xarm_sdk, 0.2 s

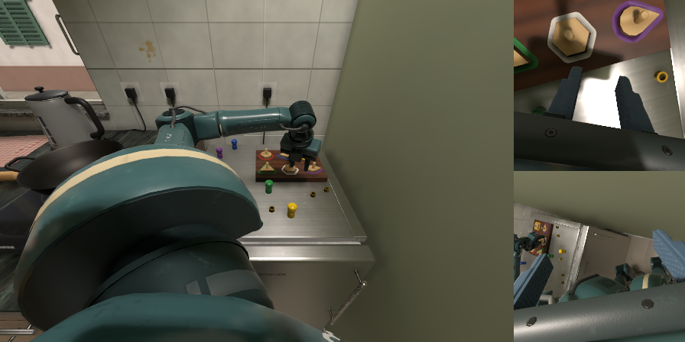R 187 -237 580, 60 31 -74, -2 -92 -40, 110. L 456 452 88, 29 18 -94, 54 -84 0, 38. Base. Head 60 38. Camera 72 75 469, 39 68 -62, 87 -50 0
right.set_servo_cartesian([187.0, -237.1, 579.6, -151.8, -33.0, -17.6])
right.set_gripper_position(850)
left.set_servo_cartesian([456.4, 451.7, 88.3, 179.9, -20.0, 32.6])
left.set_gripper_position(290)
base.move(0.0, 0.0, 0.0)
head.move(60.0, 38.1)

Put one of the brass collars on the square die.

right.set_servo_cartesian([187.2, -237.1, 579.6, -151.8, -33.0, -17.6])
left.set_servo_cartesian([483.4, 408.4, 78.2, 179.7, -20.0, 32.7])
base.move(-0.1, -0.1, 0.0)
